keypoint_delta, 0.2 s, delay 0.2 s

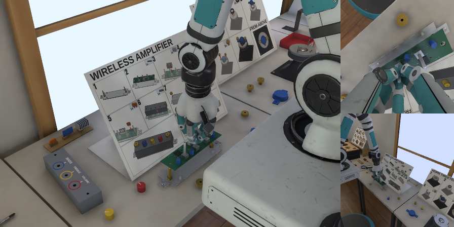R 71 607 743, 4 100 8, -72 -3 69, 1, tips 0 -5 147, 9 -1 148, 6 10 149, -4 8 148, -5 0 150. Base. Camera 1505, 0 58 81, 100 0 0

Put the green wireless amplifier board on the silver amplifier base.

R500507500513501487486500513t504519487i477510483m483473477r514476480l536512471 B500500500
